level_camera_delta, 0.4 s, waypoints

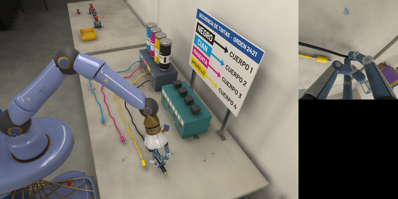R 49 764 442, 19 91 -37, 41 -42 -81, 16, tips 0 28 100, 9 3 148, -10 3 148. Camera 1673, 0 68 73, 100 -1 0

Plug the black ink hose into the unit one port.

R467465617500445500485i486497493m514498493
